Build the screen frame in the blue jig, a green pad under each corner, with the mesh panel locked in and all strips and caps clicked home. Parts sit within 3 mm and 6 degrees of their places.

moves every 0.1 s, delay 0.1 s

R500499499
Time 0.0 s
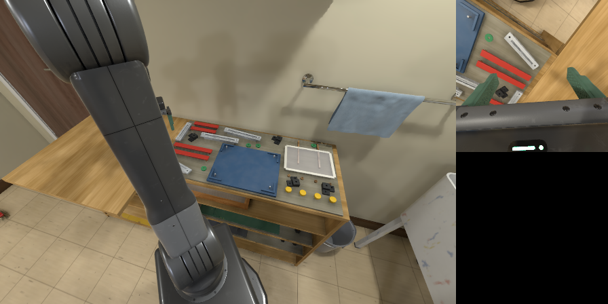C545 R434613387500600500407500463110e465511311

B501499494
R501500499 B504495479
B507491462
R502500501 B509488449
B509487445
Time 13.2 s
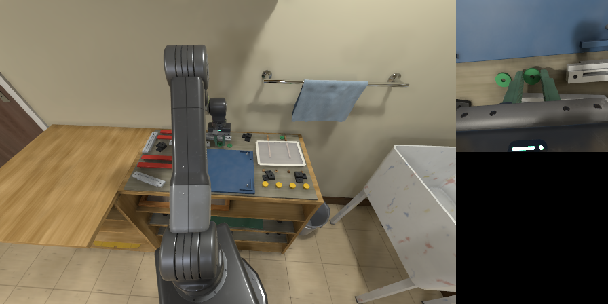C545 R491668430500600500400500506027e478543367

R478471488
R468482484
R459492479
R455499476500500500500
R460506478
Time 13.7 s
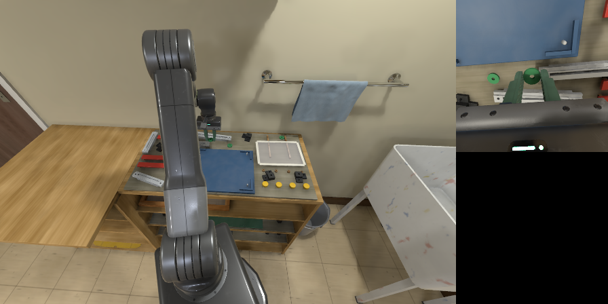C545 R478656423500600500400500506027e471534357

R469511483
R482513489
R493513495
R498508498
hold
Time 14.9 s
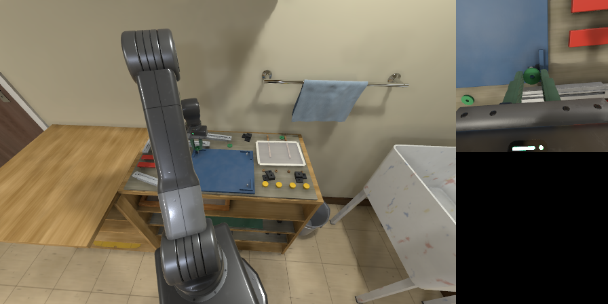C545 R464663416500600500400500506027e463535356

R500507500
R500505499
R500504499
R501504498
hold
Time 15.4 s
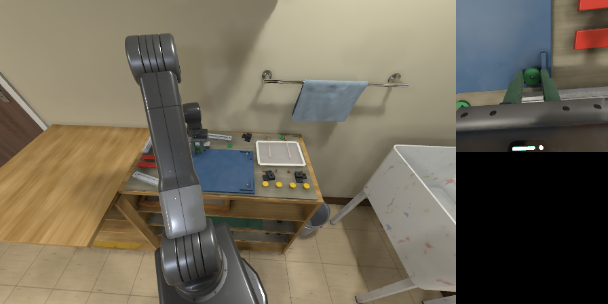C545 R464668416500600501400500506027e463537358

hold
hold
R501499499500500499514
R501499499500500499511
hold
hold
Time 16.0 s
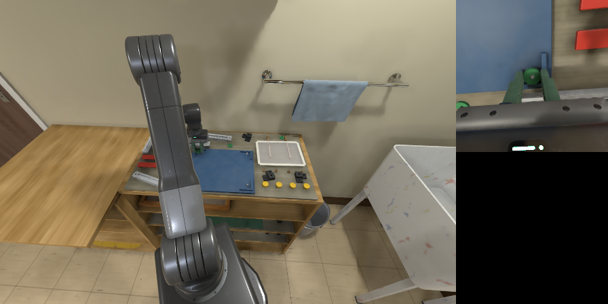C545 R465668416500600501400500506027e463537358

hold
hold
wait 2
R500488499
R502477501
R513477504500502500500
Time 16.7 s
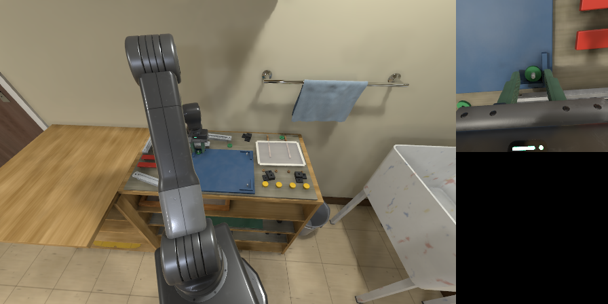C545 R465667416501600501400501506038e463536357

R526484508500504500500
R542490514500507501500
R554495519500511500500
R559498522500513500500
R556499522500512500500
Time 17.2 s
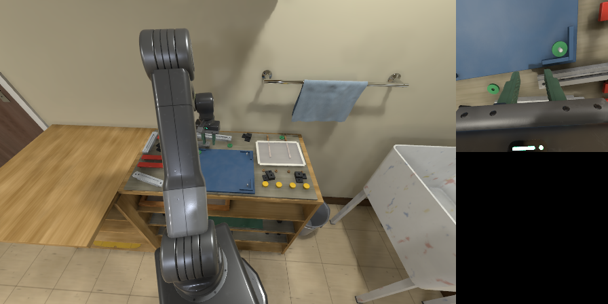C545 R482659423500600501401500516038e473535358

R547504518500509500500
R536508514500506499500
R521512508500503499500
R510512503
R503507500501501500500
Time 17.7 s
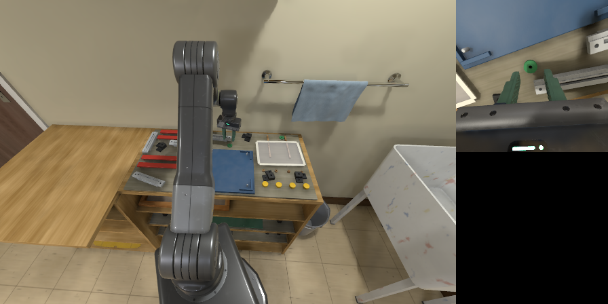C545 R504662432500600500405500531038e485542366

hold
R499500499
hold
hold
hold
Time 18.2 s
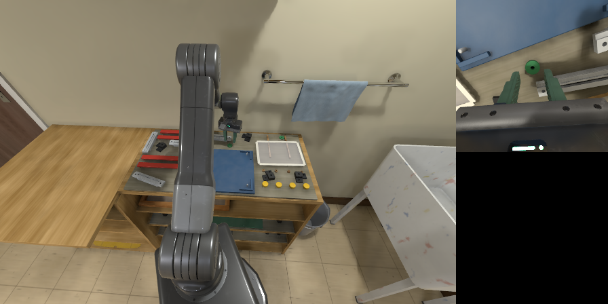C545 R505665432500600500405500532038e485543367

R500510499
R499520498
R498520498
R498512499
R499506499
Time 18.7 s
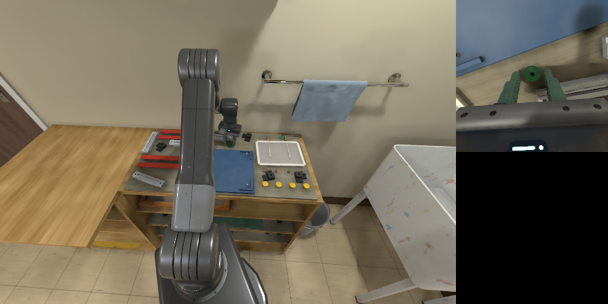C545 R504672432500600500405500532038e485547369

R500503500500499500462
hold
hold
hold
hold
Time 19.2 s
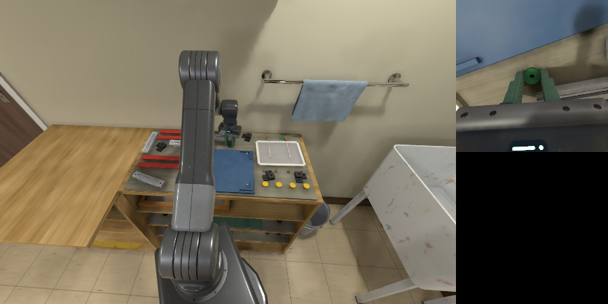C545 R504673432500600500405500531026e485548371

hold
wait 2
R500488499
R501476498
R505467494
R510466489
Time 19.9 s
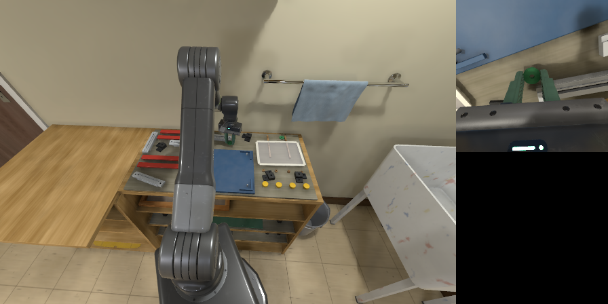C545 R505667432500600501405500531026e485545368

R518472482
R524483476
R531492470
R534498468
R530505472
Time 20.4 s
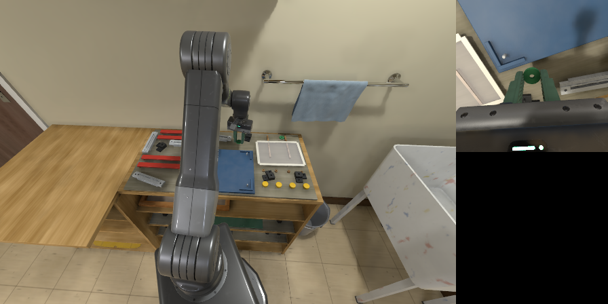C545 R518657420500600501405500531026e491536358

R523511478
R513513487
R505511494
R500506498
hold
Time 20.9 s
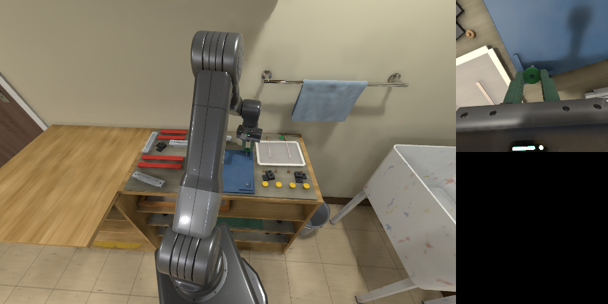C545 R526662413500600500405500531026e497535357

hold
hold
R499505499
R499510499
R499510499
R499506499
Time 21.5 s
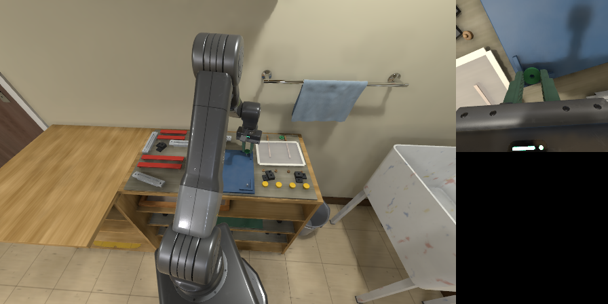C545 R526665413500600500405500531026e497537359

R499505499
R500505499
hold
R500501499
hold
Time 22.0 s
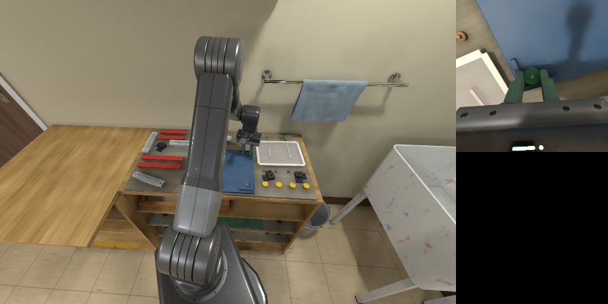C545 R526668413500600500405500531025e498539360

hold
hold
R500499499500500499514
R500499499500500499513
hold
hold
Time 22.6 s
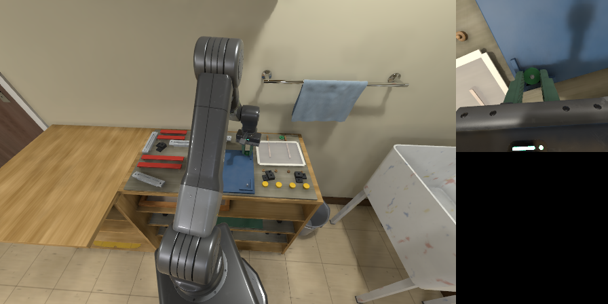C545 R526668413501600500405501531025e498539361

hold
R499498499
hold
hold
hold
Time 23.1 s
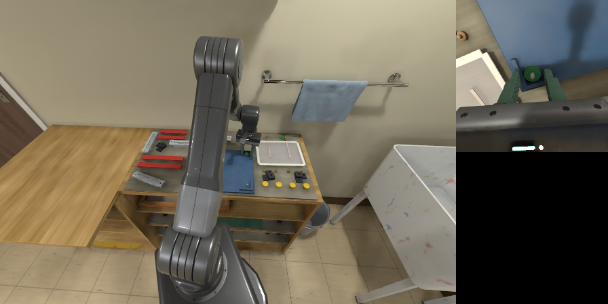C545 R526668413501600500405501531038e498539361

R502490500
R507482503501502500508
R519485510502509500500
R530493518503517499500
R536497524505527497500
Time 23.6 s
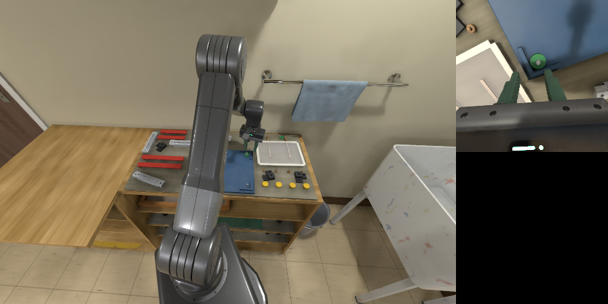C545 R532663416501600502408500540038e499537359

R537498526507534496500
R536499525507537495500
R535500522506538494500
R535501521505538493500
R536501520504537492500
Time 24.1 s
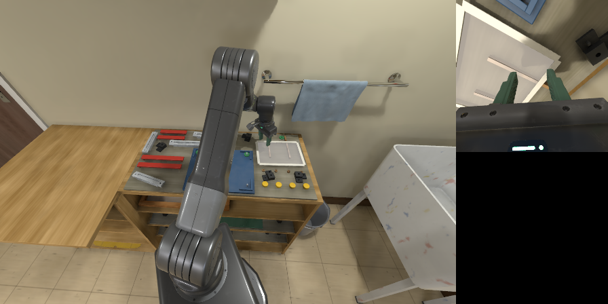C545 R551663430513599508451500587046e506545364

R539502523503536492500
R540502525502533492500
R536504524501522494500
R528505522501511497500
R519504515501504499500
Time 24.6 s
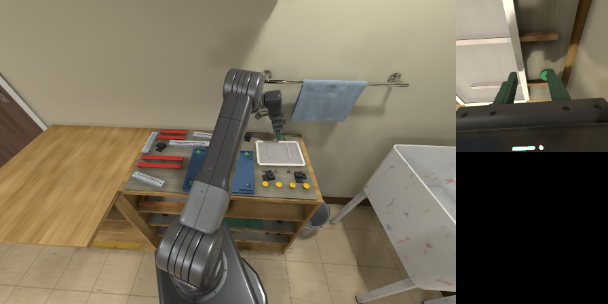C545 R571665443528596500504499600046e513561374

R512502509501501499500
R506500503
R502499500
hold
hold
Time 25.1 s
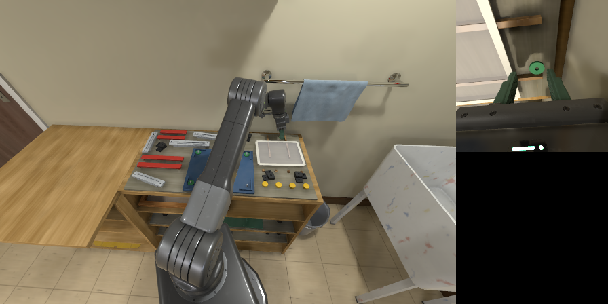C545 R576666447528596500506499600046e516569377

hold
R502502501499500501500
R504505502499500503500
R504507501499500502500
R503507499
R501507498
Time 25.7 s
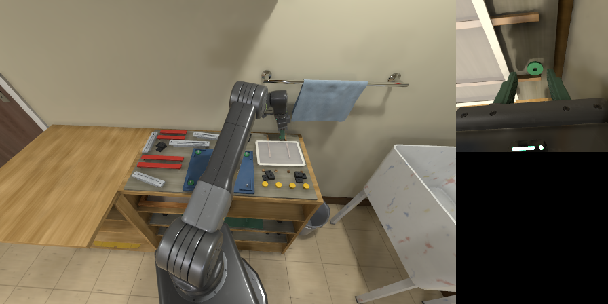C545 R577669448526597498506500600046e518573378

R501507498
R501505498
R501504499
R500502499
R500501499500500500460
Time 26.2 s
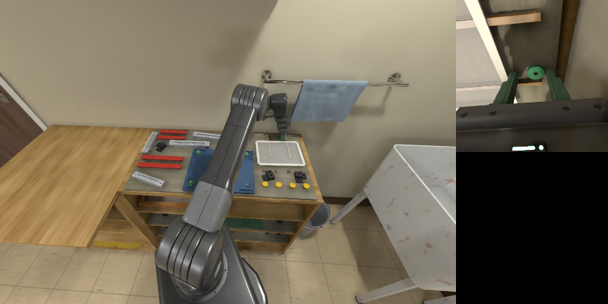C545 R578672447526596498506500600046e519575379

R500499499500500500460
R499499499500500500460
R499499499
hold
R500499499501500500475
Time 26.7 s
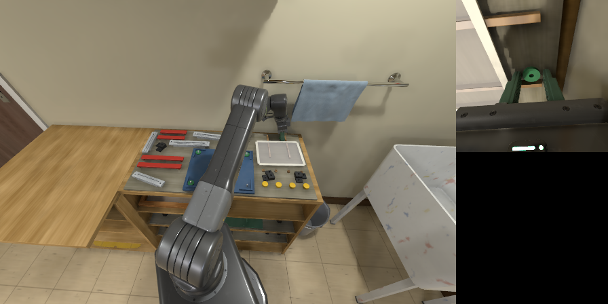C545 R578673447526597498506500600025e519576379

hold
hold
hold
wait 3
R496488497
R491479493
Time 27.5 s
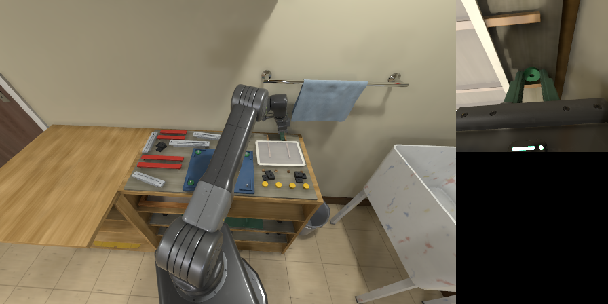C545 R578673448526597499506500600025e519575379

R485477483
R481483471
R477484458
R473485449
R469488446
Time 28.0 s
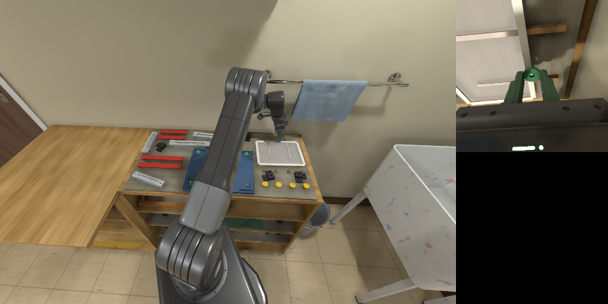C545 R570664436526596499506499600025e514557371

R467493446
R465497448
R464498450
R463498450
R462498450
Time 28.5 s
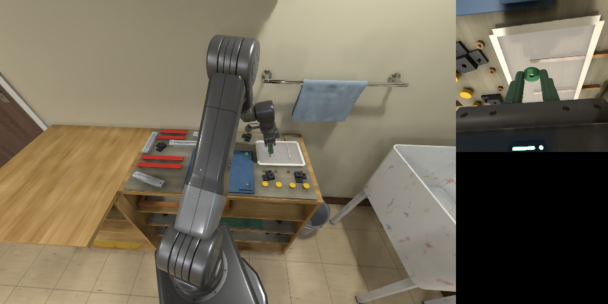C545 R553660408526596499506499600025e504536356

R462499451
R464500453
R466499453
R468498454
R473501460
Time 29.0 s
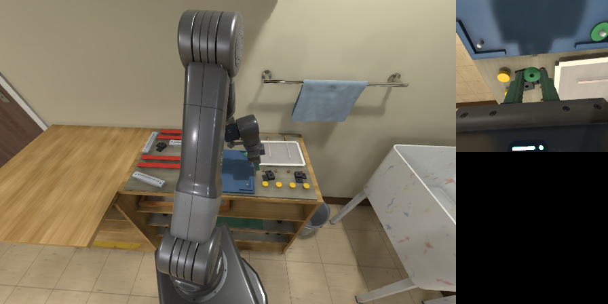C545 R533660382526596499506499600025e494524343

R479505469
R486506479
R491504486
R496502492
hold
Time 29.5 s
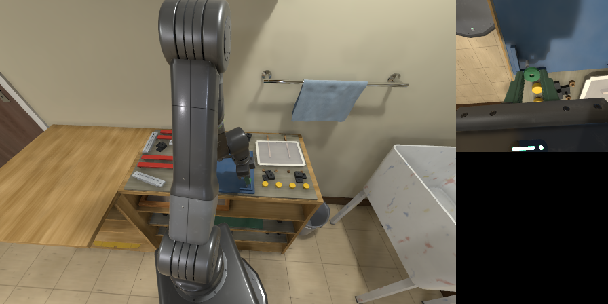C545 R523662367526597499506500600025e490521338

hold
hold
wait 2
R500500500
hold
hold
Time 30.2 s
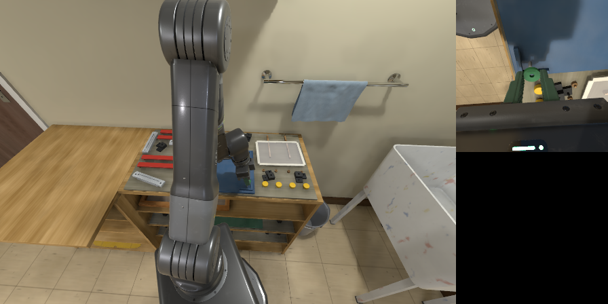C545 R523662367526597499506500600025e490521338

hold
R500505498
R499511497499500500500
R499511498
R500507499
R500505498
